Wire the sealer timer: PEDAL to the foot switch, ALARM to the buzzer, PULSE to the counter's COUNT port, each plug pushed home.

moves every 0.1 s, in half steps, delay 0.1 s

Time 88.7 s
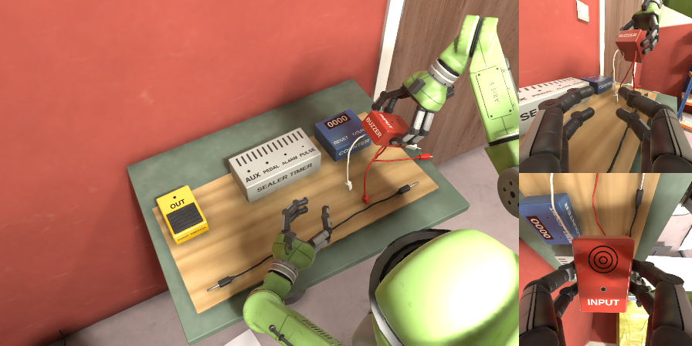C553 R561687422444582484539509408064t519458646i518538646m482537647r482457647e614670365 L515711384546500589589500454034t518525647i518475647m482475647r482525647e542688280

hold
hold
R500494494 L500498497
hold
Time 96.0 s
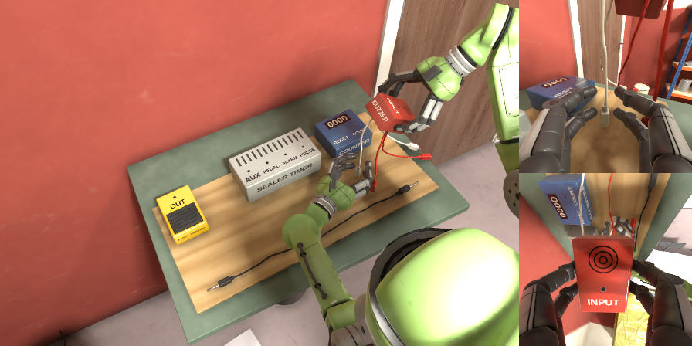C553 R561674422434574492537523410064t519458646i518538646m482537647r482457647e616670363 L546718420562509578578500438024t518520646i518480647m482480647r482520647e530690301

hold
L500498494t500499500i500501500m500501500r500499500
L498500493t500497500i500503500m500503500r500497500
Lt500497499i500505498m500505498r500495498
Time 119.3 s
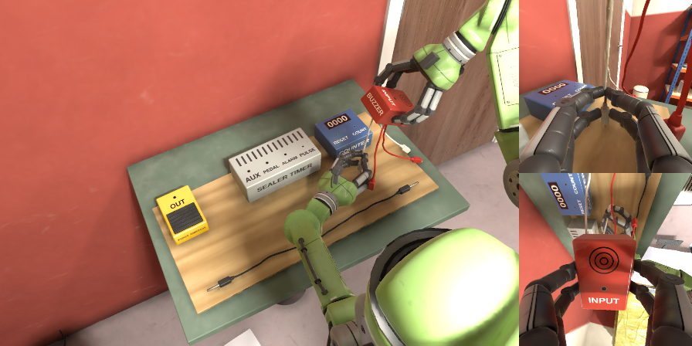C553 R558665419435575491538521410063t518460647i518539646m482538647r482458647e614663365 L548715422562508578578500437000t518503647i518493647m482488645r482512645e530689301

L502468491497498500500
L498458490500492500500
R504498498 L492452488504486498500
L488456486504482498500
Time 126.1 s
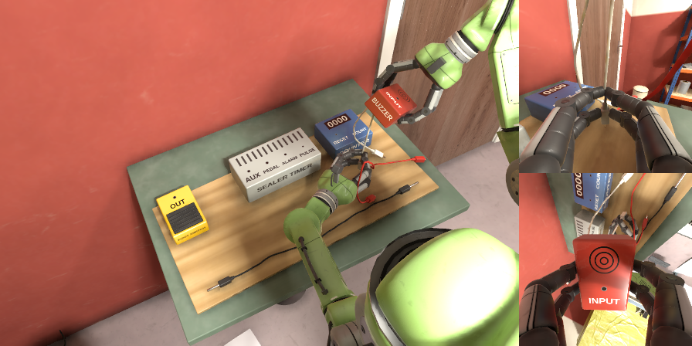C553 R559665420435575491559543431063t518460647i518539646m482538647r482459647e615662364 L548715422563508578578500437000t517503647i518493646m482488645r482512645e530689302

R506488500516486506500e502508507
hold
hold
hold
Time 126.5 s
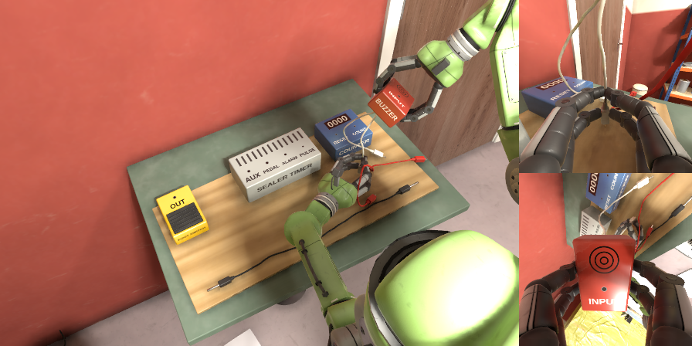C553 R560664421434574492565552444063t518460647i518539646m482538647r482459647e615663365 L548717421563509578578499437000t518502646i518494646m482488645r482512645e530691301

hold
hold
R503498497
R503498497
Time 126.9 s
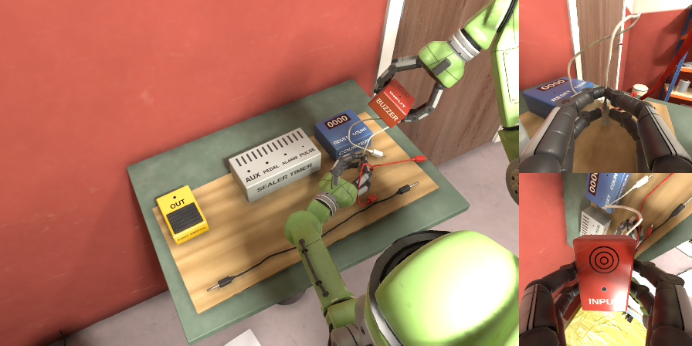C553 R560664421433574492564552444063t518460647i518539646m482538647r482459647e615663365 L548717421562509578578499437000t518502646i518494646m482488645r482512645e530691301

hold
hold
R500496497
hold
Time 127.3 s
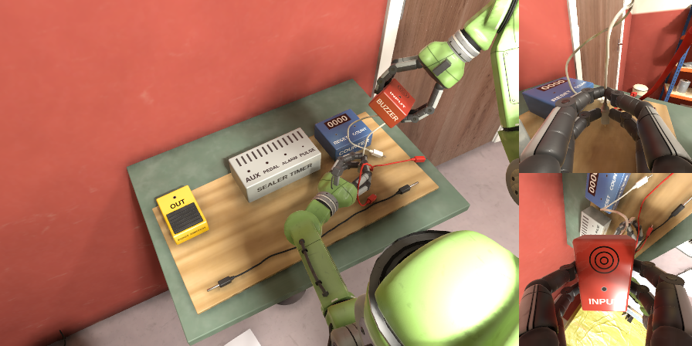C553 R560665421433574492564552443063t518460647i518539646m482538647r482459647e615663365 L548717421562509578578499437000t518502646i518494646m482488645r482512645e530691301

hold
hold
hold
hold
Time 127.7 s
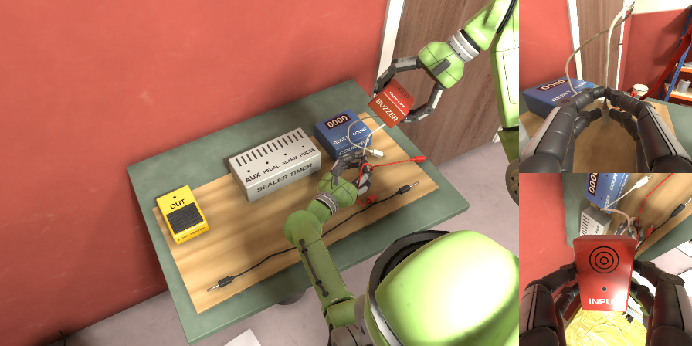C553 R560665421433574492564552443063t518460647i518539646m482538647r482459647e615663365 L548717421562509578578499437000t518502646i518494646m482488645r482512645e530691301

L495486493500498500500
L487472491500496500500
L478456488501492501500
L474444487501490501500
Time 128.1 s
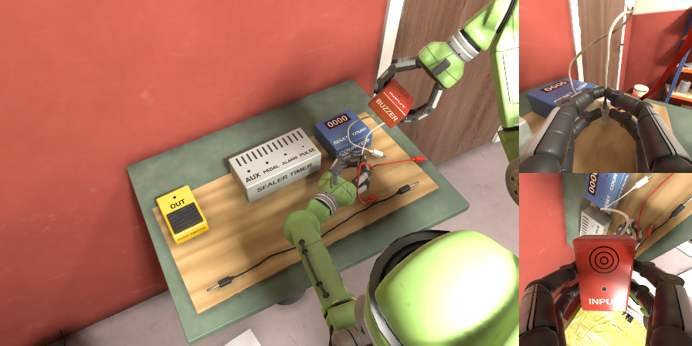C553 R560665421433574492564552443063t518460647i518539646m482538647r482459647e615663365 L546715420561509578579499439000t518502646i518494646m482488645r482512645e531690300

L471440487499490501500
L467442491499488501500
L462456503499484501500
L454472515500480500500
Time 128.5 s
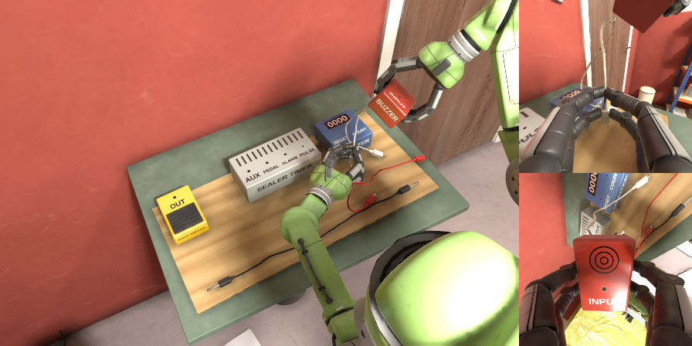C553 R560665421433574492564552443063t518460647i518539646m482538647r482459647e615663365 L539702419553511584584500446000t518502646i518494646m482488645r482512645e532687294

L451486520500478500500
L453494522499478501500
L456496525499478501500
L456494525499478501500
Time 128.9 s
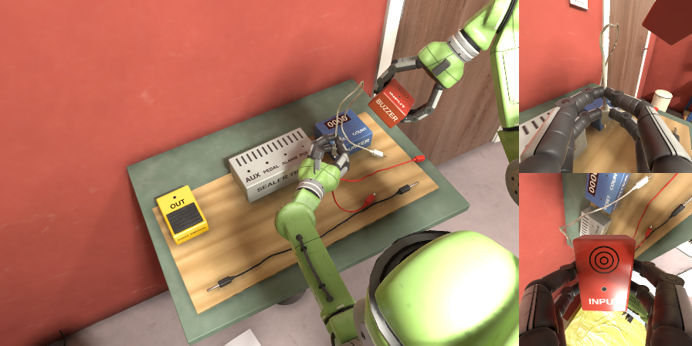C553 R560665421433574492564552443063t518460647i518539646m482538647r482459647e615663365 L528699424540512591592500460000t518502646i518494646m482488645r482512645e531687295

L456496525499476501500
L456498527499476501500
L455502534497480500500
L456506539499484499500
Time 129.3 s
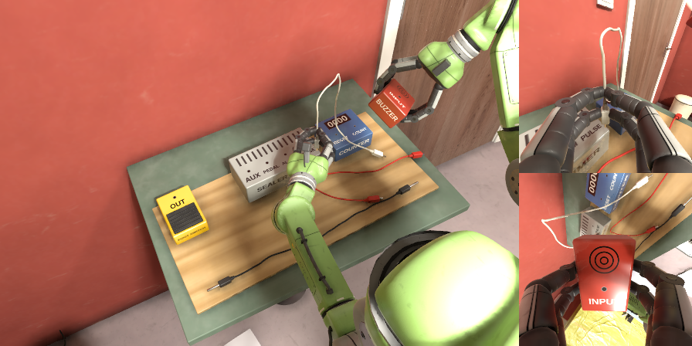C553 R560665421433574492564552443063t518460647i518539646m482538647r482459647e615663365 L518699431524513596597500475000t518502646i518494646m482488645r482512645e530686299

L470510530500490500500
L484508518
L495504506
hold
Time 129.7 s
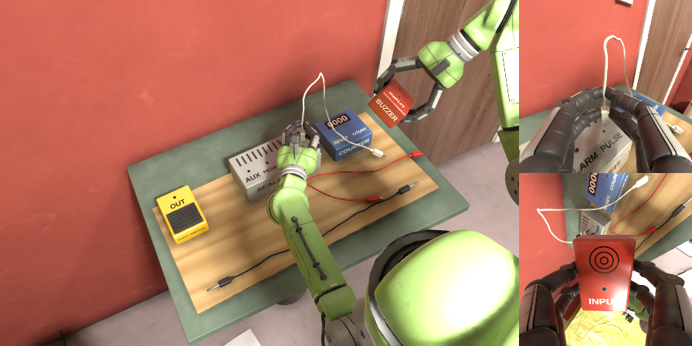C553 R560665422433574492564552443063t518460647i518539646m482538647r482459647e615663365 L512701437519513597598500481000t518502646i518495646m482488645r482512645e528686304

hold
hold
hold
L500500497
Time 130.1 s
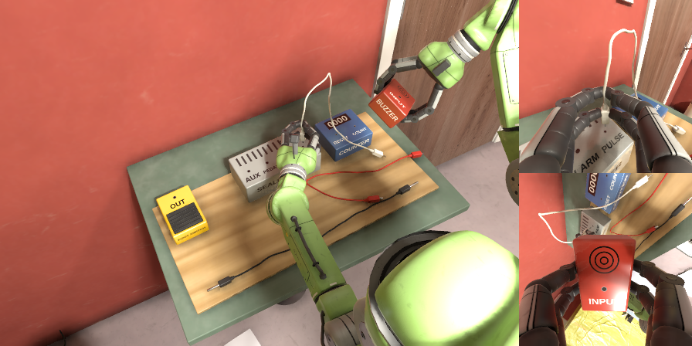C553 R560665421433574492564552443063t518460647i518539646m482538647r482459647e615663365 L512701437519513597598500481000t518502646i518495646m482488645r482512645e528686304

hold
L500498497
hold
hold
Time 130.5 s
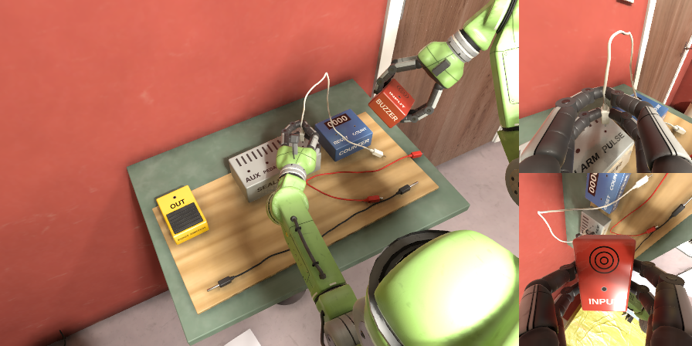C553 R560665421433574492564552443063t518460647i518539646m482538647r482459647e615663365 L512701437519514597598500481000t518502646i518495646m482488645r482512645e528686304

hold
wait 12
Rt501530492i499456485
hold
hold
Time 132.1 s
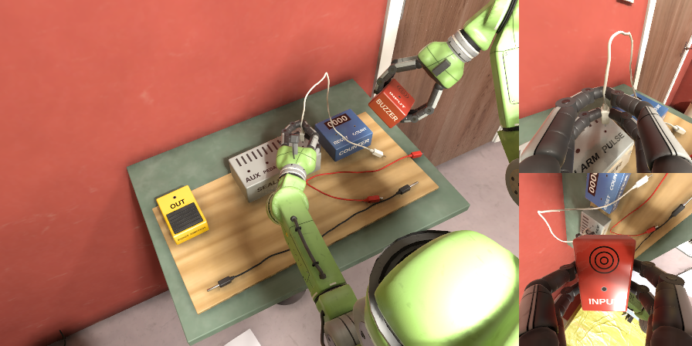C553 R560665421433574492564552443063t518460647i518539646m482538647r482459647e615663365 L512701437519514597598500481000t518502646i518495646m482488645r482512645e528686304

hold
hold
hold
hold
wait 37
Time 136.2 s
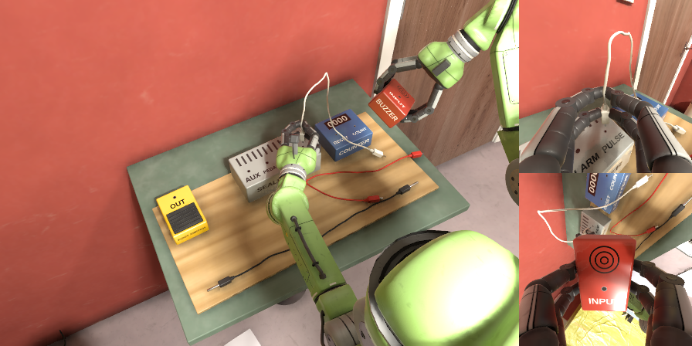C553 R560665421433574492564552443063t519460647i518539646m482538647r482459647e615663365 L512701437519514597598500481000t518502646i518495646m482488645r482512645e528686304

hold
L501502496
Rt499530492i501456485m501456484r501543487 L501506496
Ri501456485m501456484r501543487 L501506496
Ri501456485m501456484r501543487 L501506496
Ri501456485m501456484r501543487 L500506494
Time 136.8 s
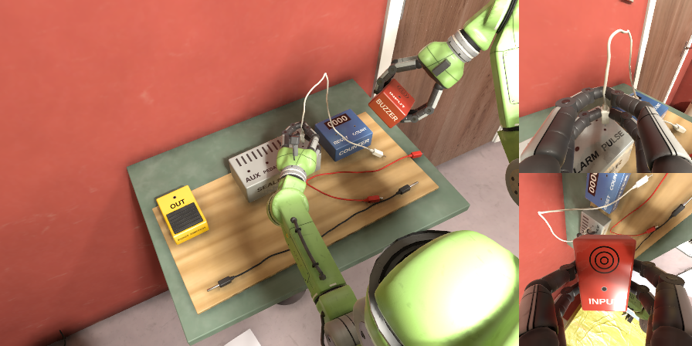C553 R560665421433574492564552443063t518460647i518539646m482538647r482459647e615663365 L512702437519514597598500481000t518502646i518495646m482488645r482512645e528686304

Ri501456485m501456484r501543487 L500506494
Ri501456485m501456484r501543487
Ri501456485m501456484r501543487
Ri501456485m501456484r501543487
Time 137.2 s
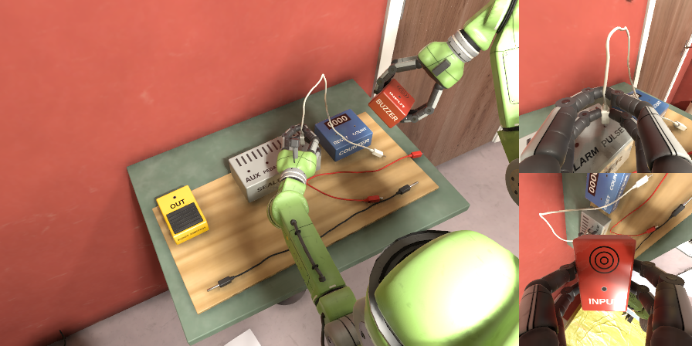C553 R560665421433574492564552443063t518460647i518539646m482538647r482459647e615663365 L512704437519513597598500481000t518502646i518495646m482488645r482512645e528687304

Ri501456485m501456484r501543487
Ri501456485m501456484r501543487
Ri501456485m501456484r501543487
Ri501456485m501456484r501543487
Ri501456485m501456484r501543487
Ri501456485m501456484r501543487
Ri501456485m501456484r501543487
Ri501456485m501456484r501543487
Ri501456485m501456484r501543487
Ri501456485m501456484r501543487
Ri501456485m501456484r501543487
Ri501456485m501456484r501543487
Ri501456485m501456484r501543487
Ri501456485m501456484r501543487
Ri501456485m501456484r501543487
Ri501456485m501456484r501543487
Ri501456485m501456484r501543487
Ri501456485m501456484r501543487
Ri501456485m501456484r501543487
Ri501456485m501456484r501543487
Ri501456485m501456484r501543487
Ri501456485m501456484r501543487
Ri501456485m501456484r501543487
Ri501456485m501456484r501543487
Ri501456485m501456484r501543487
Ri501456485m501456484r501543487
Ri501456485m501456484r501543487
Ri501456485m501456484r501543487
Ri501456485m501456484r501543487
Ri501456485m501456484r501543487
Ri501456485m501456484r501543487
Ri501456485m501456484r501543487
Ri501456485m501456484r501543487
Ri501456485m501456484r501543487
Ri501456485m501456484r501543487
Ri501456485m501456484r501543487
Ri501456485m501456484r501543487
Ri501456485m501456484r501543487
Ri501456485m501456484r501543487
Ri501456485m501456484r501543487 L501500499
Ri501456485m501456484r501543487 L503504497
Ri501456485m501456484r501543487 L503506497
Ri501456485m501456484r501543487 L500504497
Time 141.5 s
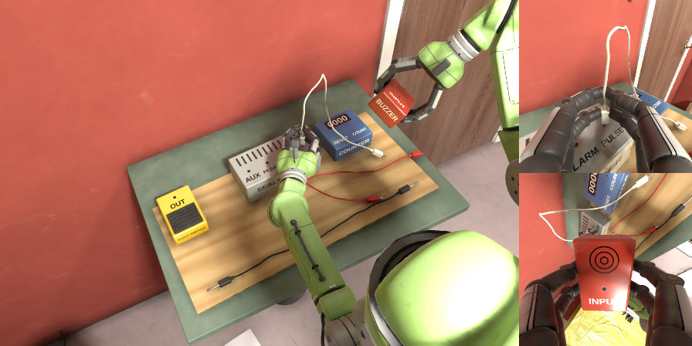C553 R560665421433574492564552443063t518460647i518539646m482538647r482459647e615663365 L512704437519513597598500481000t518502646i518495646m482488645r482512645e528687304

Ri501456485m501456484r501543487 L500504497
Ri501456485m501456484r501543487
Ri501456485m501456484r501543487
Ri501456485m501456484r501543487 L503500497
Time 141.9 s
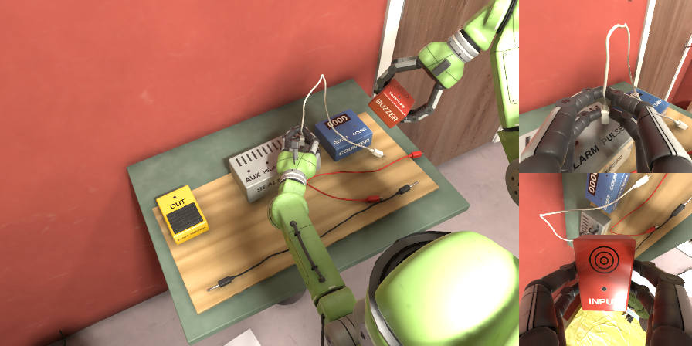C553 R560665421433574492564552443063t518460647i518539646m482538647r482459647e615663365 L512705437519513597598500481000t518502646i518495646m482488645r482511645e528687304

Ri501456485m501456484r501543487
Ri501456485m501456484r501543487
Ri501456485m501456484r501543487
Ri501456485m501456484r501543487 L501502499
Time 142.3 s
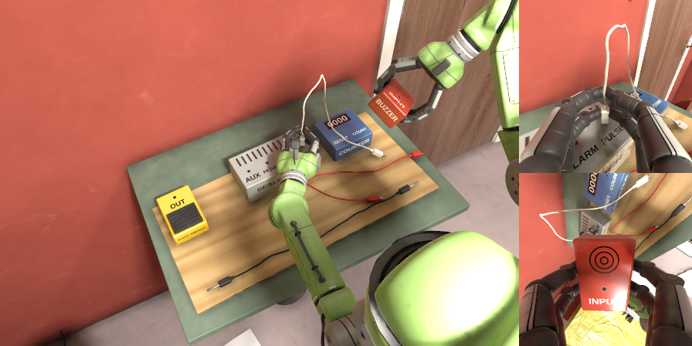C553 R560665421433574492564552443063t518460647i518539646m482538647r482459647e615663365 L512705436519513597598500481000t518502646i518495646m482488645r482511645e528687304

Ri501456485m501456484r501543487 L500506497
Ri501456485m501456484r501543487 L500508497
Ri501456485m501456484r501543487 L500510497
Ri501456485m501456484r501543487 L501508499
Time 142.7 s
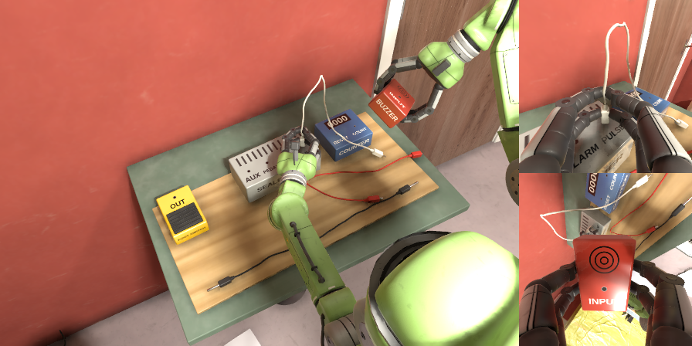C553 R560665421433574492564552443063t518460647i518539646m482538647r482459647e615663365 L512706437519513597598500481000t518502646i518495646m482488645r482511645e528688304

Ri501456485m501456484r501543487 L501510496
Ri501456485m501456484r501543487 L501512496
Ri501456485m501456484r501543487
Ri501456485m501456484r501543487
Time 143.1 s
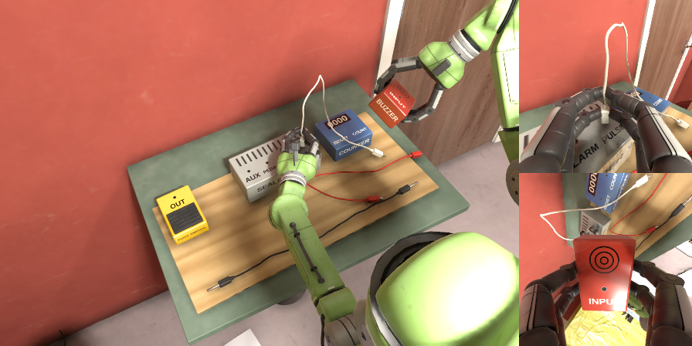C553 R560665421433574492564552443063t518460647i518539646m482538647r482459647e615663365 L512706437519513597598500481000t518502646i518495646m482488645r482512645e528688304

Ri501456485m501456484r501543487
Ri501456485m501456484r501543487
Ri501456485m501456484r501543487
Ri501456485m501456484r501543487 L504512496
Ri501456485m501456484r501543487 L503514494
Ri501456485m501456484r501543487 L501516496
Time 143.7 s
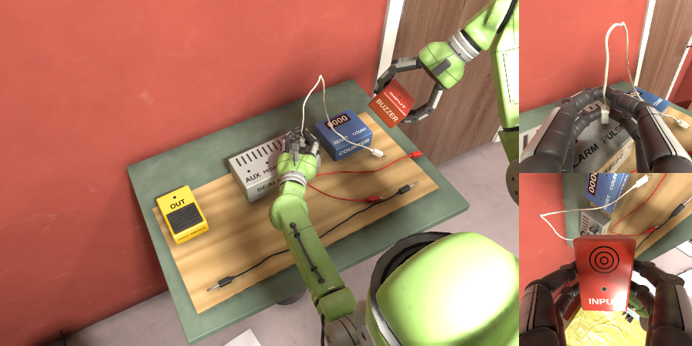C553 R560665421433574492564552443063t518460647i518539646m482538647r482459647e615663365 L512706437519513597598500481000t518502646i518495646m482488645r482511645e528688304

Ri501456485m501456484r501543487 L501518496
Ri501456485m501456484r501543487 L501518496
Ri501456485m501456484r501543487
Ri501456485m501456484r501543487
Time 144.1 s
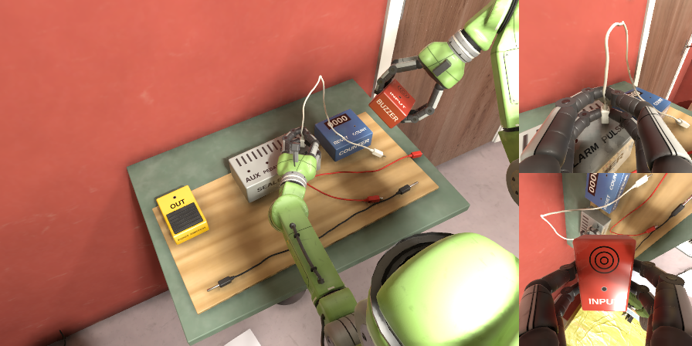C553 R560665421433574492564552443063t518460647i518539646m482538647r482459647e615663365 L512707437519512597598500481000t518502646i518495646m482488645r482512645e528688304

Ri501456485m501456484r501543487
Ri501456485m501456484r501543487
Ri501456485m501456484r501543487
Ri501456485m501456484r501543487
Ri501456485m501456484r501543487
Ri501456485m501456484r501543487
Ri501456485m501456484r501543487
Ri501456485m501456484r501543487
Ri501456485m501456484r501543487
Ri501456485m501456484r501543487
Ri501456485m501456484r501543487
Ri501456485m501456484r501543487
Ri501456485m501456484r501543487
Ri501456485m501456484r501543487
Ri501456485m501456484r501543487
Ri501456485m501456484r501543487
Ri501456485m501456484r501543487
Ri501456485m501456484r501543487
Ri501456485m501456484r501543487
Ri501456485m501456484r501543487
Ri501456485m501456484r501543487
Ri501456485m501456484r501543487
Ri501456485m501456484r501543487
Ri501456485m501456484r501543487
Ri501456485m501456484r501543487
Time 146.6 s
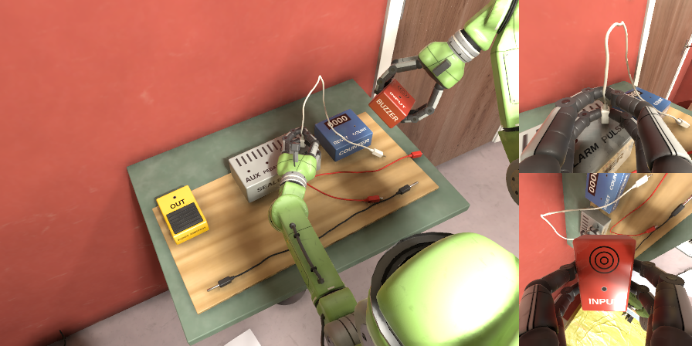C553 R560665421433574492564552443063t518460647i518539646m482538647r482459647e615663365 L512707437519513597598500481000t518502646i518495646m482488645r482512645e528688304

Ri501456485m501456484r501543487
Ri501456485m501456484r501543487
Ri501456485m501456484r501543487
Ri501456485m501456484r501543487
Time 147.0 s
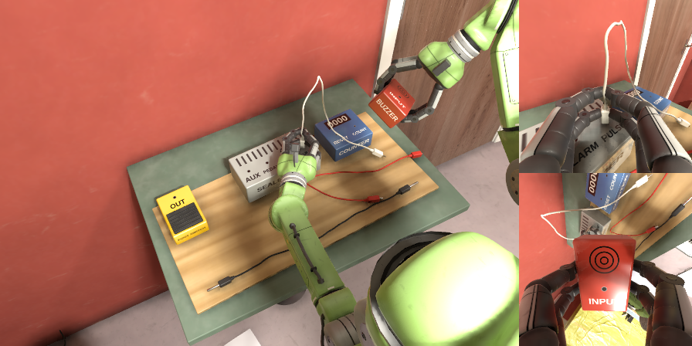C553 R560665421433574492564552443063t518460647i518539646m482538647r482459647e615663365 L512708437519513597598500481000t518502646i518495646m482488645r482512645e528688304

Ri501456485m501456484r501543487
Ri501456485m501456484r501543487
Ri501456485m501456484r501543487
Ri501456485m501456484r501543487 L501514496
Ri501456485m501456484r501543487 L501516496
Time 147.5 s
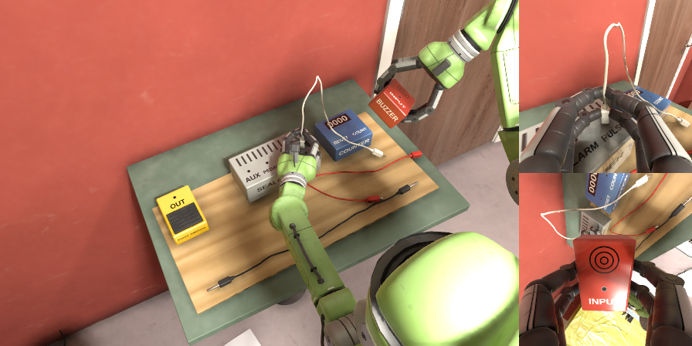C553 R560665421433574492564552443063t518460647i518539646m482538647r482459647e615663365 L512708437519513597598500481000t518502646i518495646m482488645r482512645e528688304

Ri501456485m501456484r501543487 L501516496
Ri501456485m501456484r501543487 L501518496
Ri501456485m501456484r501543487
Ri501456485m501456484r501543487
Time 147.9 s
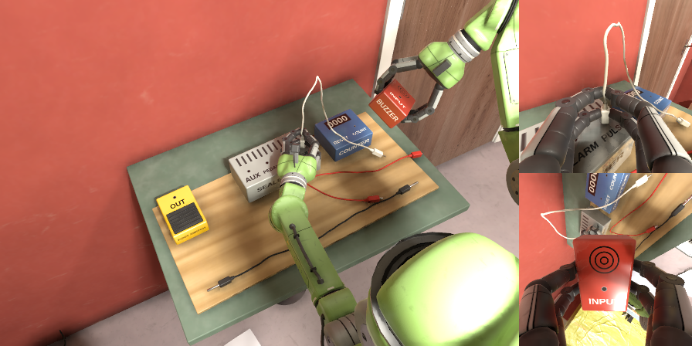C553 R560665421433574492564552443063t518460647i518539646m482538647r482459647e615663365 L512708437519512597598500481000t518502646i518495646m482488645r482512645e528689305

Ri501456485m501456484r501543487
Ri501456485m501456484r501543487
Ri501456485m501456484r501543487
Ri501456485m501456484r501543487 L500520494
Ri501456485m501456484r501543487 L500522494
Ri501456485m501456484r501543487 L500524494
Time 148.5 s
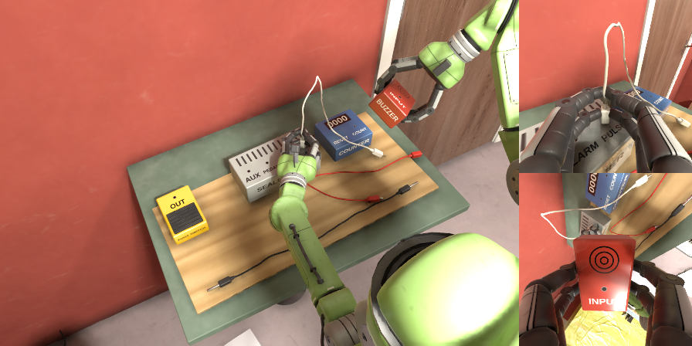C553 R560665421433574492564552443063t518460647i518539646m482538647r482459647e615663365 L512708437519512597598500481000t518502646i518495646m482488645r482512645e528689305

Ri501456485m501456484r501543487 L500526492
Ri501456485m501456484r501543487
Ri501456485m501456484r501543487
Ri501456485m501456484r501543487
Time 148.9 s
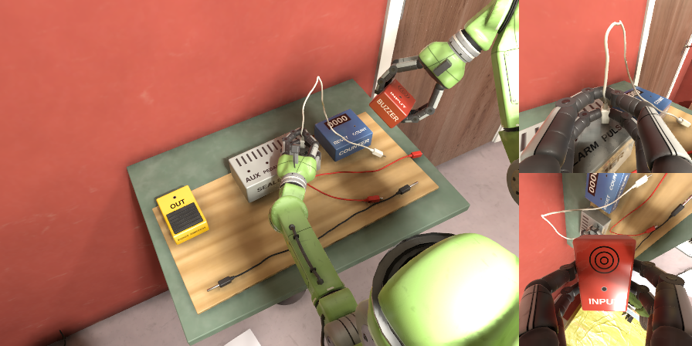C553 R560665421433574492564552443063t518460647i518539646m482538647r482459647e615663365 L512708437519512598598501481000t518502646i518495646m482488645r482512645e528689305

Ri501456485m501456484r501543487
Ri501456485m501456484r501543487
Ri501456485m501456484r501543487 L501524493
Ri501456485m501456484r501543487 L501520493
Ri501456485m501456484r501543487 L501514493
Ri501456485m501456484r501543487 L501508493
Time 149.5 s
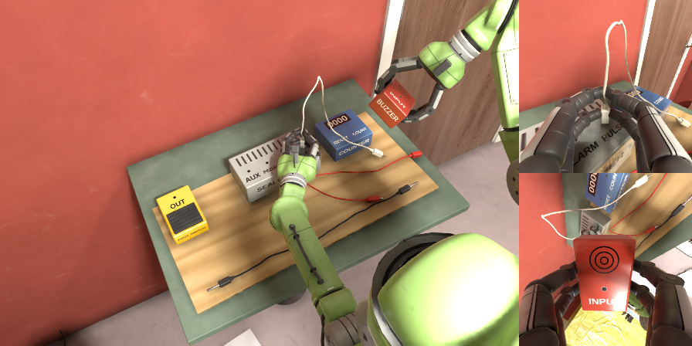C553 R560665421433574492564552443063t518460647i518539646m482538647r482459647e615663365 L512708437519512597598500481000t518502646i518495646m482488645r482512645e528689305

Ri501456485m501456484r501543487 L501504493
Ri501456485m501456484r501543487 L501498493
Ri501456485m501456484r501543487 L501496493
Ri501456485m501456484r501543487 L501496493
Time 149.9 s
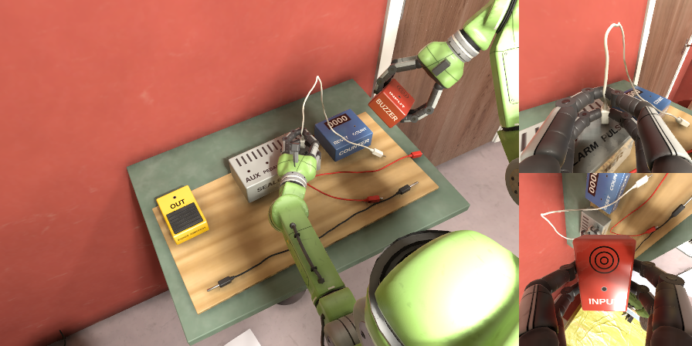C553 R560665422433574492564552443063t518460647i518539646m482538647r482459647e615663365 L512708437519513597598500481000t518502646i518495646m482488645r482511645e528688304

Ri501456485m501456484r501543487
Ri501456485m501456484r501543487
Ri501456485m501456484r501543487
Ri501456485m501456484r501543487
Ri501456485m501456484r501543487 L501498496
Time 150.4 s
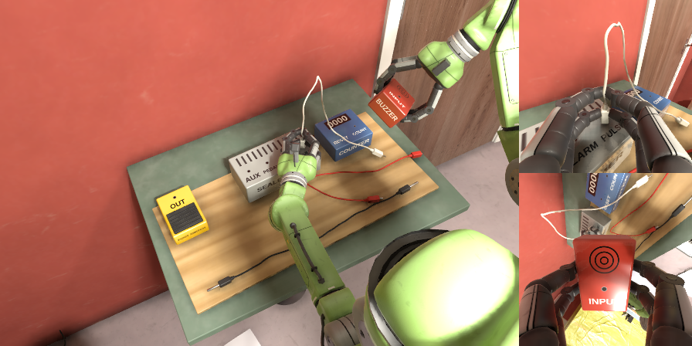C553 R560665421433574492564552443063t518460647i518539646m482538647r482459647e615663365 L512708437519513597598500481000t518502646i518495646m482488645r482511645e528688304

Ri501456485m501456484r501543487 Lt500474482i500538473m500536478r500466479
Ri501456485m501456484r501543487 L501500496t500485490i500525484m500525487r500476488
Ri501456485m501456484r501543487 Lt500505498i500501496m500505497r500496498
Ri501456485m501456484r501543487 Lt500518500i500485500m500491501r500509501
Ri501456485m501456484r501543487 Lt500520501i500481501m500490501r500511501
Ri501456485m501456484r501543487 L500498497t500514502i500481503m500490502r500512502
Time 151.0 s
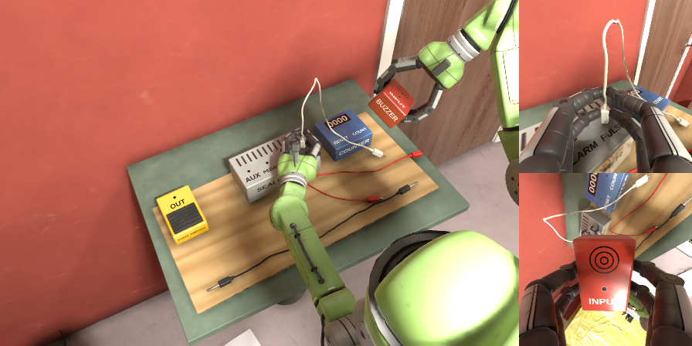C553 R560665421433574492564552443063t518460647i518539646m482538647r482459647e615663365 L512708437519514597598500481009t518513645i518488645m482484646r482515645e528688304

Ri501456485m501456484r501543487 Lt500505501i500492501m500495501r500505501
Ri501456485m501456484r501543487 Li500499500m500499500
Ri501456485m501456484r501543487 Lt500499500i500502500r500499500
Ri501456485m501456484r501543487 L500498497
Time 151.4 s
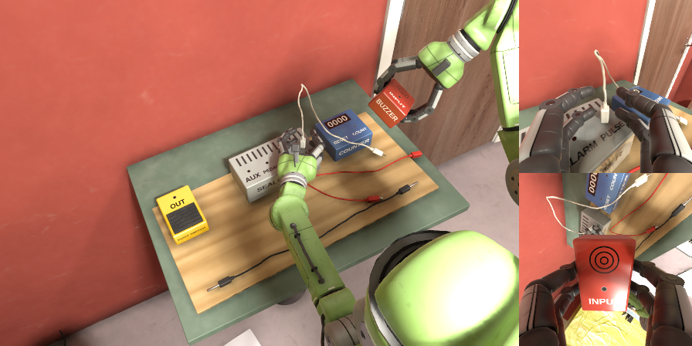C553 R560665421433574492564552443063t518460647i518539646m482538647r482459647e615663365 L512708437519514597598500481030t518523647i518476647m482477647r482523647e528688304

Ri501456485m501456484r501543487
Ri501456485m501456484r501543487
Ri501456485m501456484r501543487
Ri501456485m501456484r501543487
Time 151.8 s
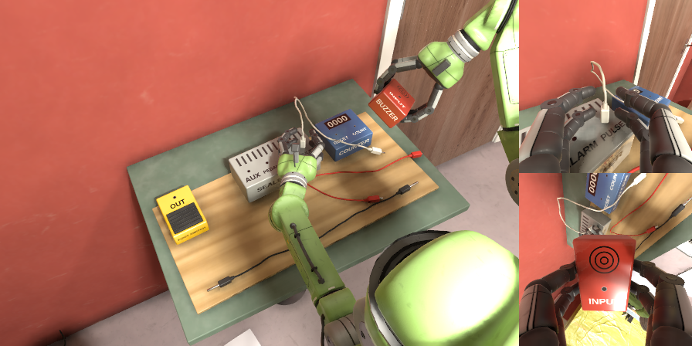C553 R560665421433574492564552443063t518460647i518539646m482538647r482459647e615663365 L512708437519514597598500481028t518522647i518478647m482478647r482522646e528688304

Ri501456485m501456484r501543487
Ri501456485m501456484r501543487 L498496493
Ri501456485m501456484r501543487 L496492478
Ri501456485m501456484r501543487 L494486459t500501500i500499500r500501500
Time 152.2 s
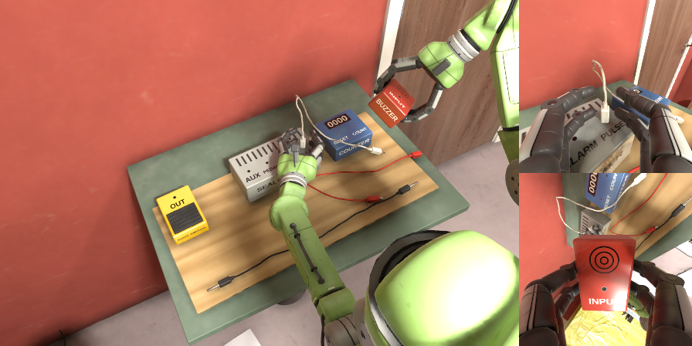C553 R560665421433574492564552443063t518460647i518539646m482538647r482459647e615663365 L512708436519514597598500481028t518522647i518478647m482478647r482522646e528688304

Ri501456485m501456484r501543487 L490478437499500501500
Ri501456485m501456484r501543487 L485472421497502503500
Ri501456485m501456484r501543487 L478472417492506506500
Ri501456485m501456484r501543487 L470474423485510511500
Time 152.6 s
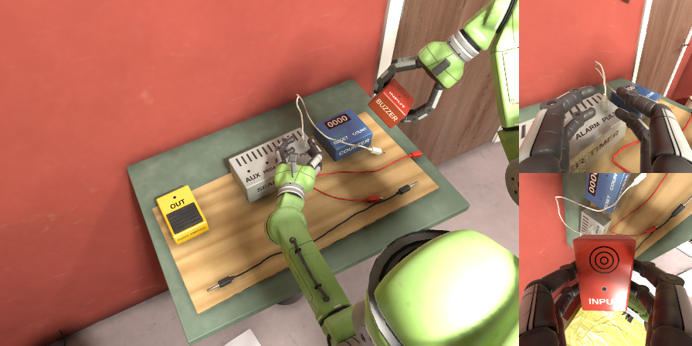C553 R560665421433574492564552443063t518460647i518539646m482538647r482459647e615663365 L509703422519516597598501480030t518523647i518477647m482478647r482523647e532687291

Ri501456485m501456484r501543487 L465480435479514516500
Ri501456485m501456484r501543487 L462486444474516519500
Ri501456485m501456484r501543487 L460488446472518518500
Ri501456485m501456484r501543487 L461492445472518518500
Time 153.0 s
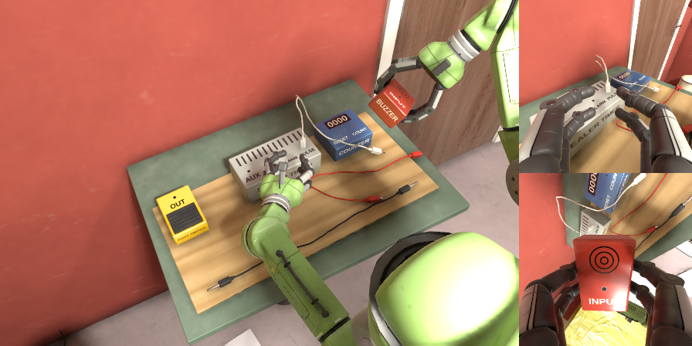C553 R560665421433574492564552443063t518460647i518539646m482538647r482459647e615663365 L503700410525531592596508472030t518523647i518477647m482478647r482523647e533683289

Ri501456485m501456484r501543487 L464490445473518521500
Ri501456485m501456484r501543487 L464490445473516521500
Ri501456485m501456484r501543487 L464486445473516521500
Ri501456485m501456484r501543487 L465486443471518520500
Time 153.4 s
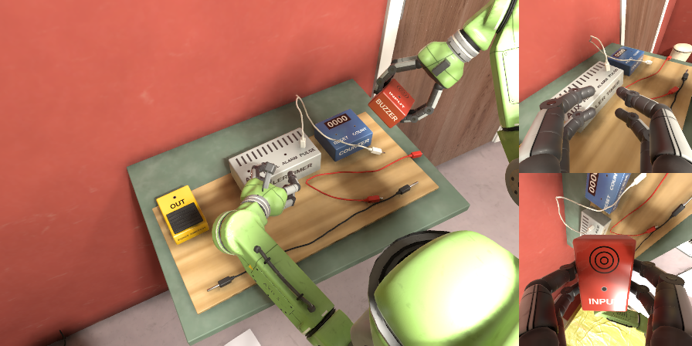C553 R560665421433574492564552443063t518460647i518539646m482538647r482459647e615663365 L495699398529552580590514458030t518523647i518477647m482478647r482523647e529679292

Ri501456485m501456484r501543487 L464492445471518520500
Ri501456485m501456484r501543487 L464498448472518518500
Ri501456485m501456484r501543487 L467506450472516518500
R500498494501500499500i501456485m501456484r501543487 L471512454473516521500
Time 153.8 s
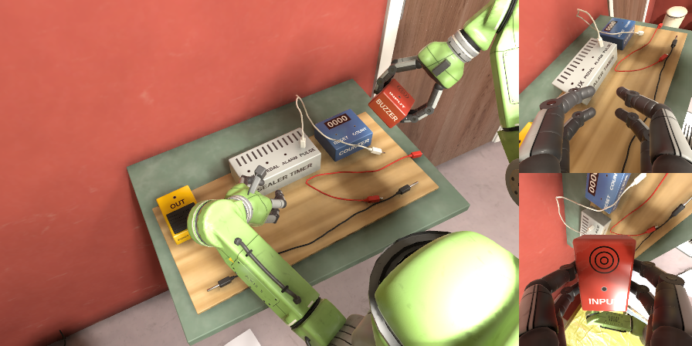C553 R560665421433574492564552443063t518460647i518539646m482538647r482459647e615663365 L488698386530570565581517444030t518523647i518477647m482478647r482523647e525674296

R493504490500504494500i501456485m501456484r501543487 L473516456473518521500
R482514487498508490500i501456485m501456484r501543487e494498497 L473516456473518521500e481494518
R471528481498512487500i501456485m501456484r501543487 L473518456471516520500
R462536476498514485500i501456485m501456484r501543487 L474518457471516520500
